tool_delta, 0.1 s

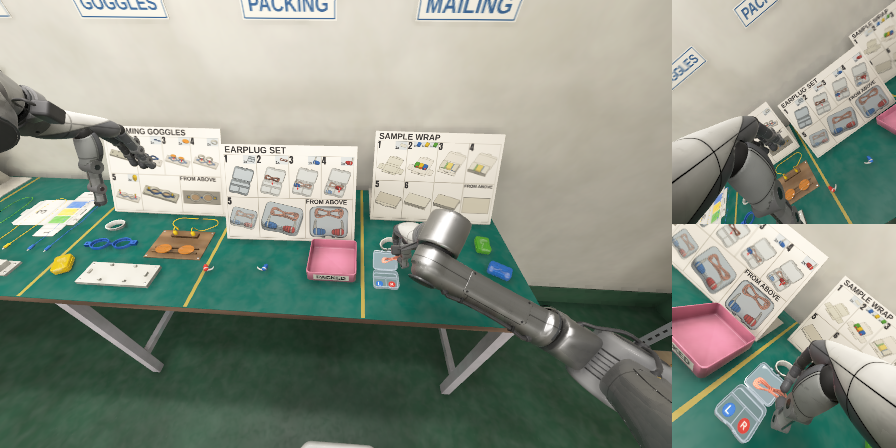R 171 545 448, -1 100 1, -13 -1 99, 0, tips 18 39 123, 19 62 124, 7 48 70, -11 45 62. L -394 271 412, 0 100 0, -6 0 -100, 104, tips 9 10 133, 25 -112 135, 6 -113 135, -11 -113 131. Base. Head 3 43. Camera 627, 0 68 73, 100 0 0

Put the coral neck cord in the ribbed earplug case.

R505498502500499516499t500507498i501494498m500500500r500500500 L500500500 B500500500
